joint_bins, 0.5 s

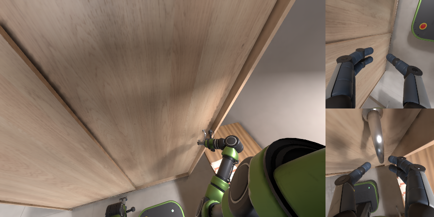R joints 48 -8 115 53 -107 53, 430 -408 1051, 55 -7 -83, -12 -99 1, 39, tips 0 -29 146, 12 27 147, -12 28 147. L joints -2 -30 89 0 -69 2, 253 217 767, 50 0 -87, -87 0 -50, 29, tips 0 24 145, 12 -22 147, -12 -23 147. Torso joints 806. Base. Head -14 46. Camera 109 -21 1814, 68 -17 -72, -25 -97 0

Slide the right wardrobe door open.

126 130 126 128 130 129 77 128 128 128 128 128 128 128 127 128 128 128 128 128 128 128 58 128 128 128 128 128 128 128 128 128 128 128 128 128 128 128
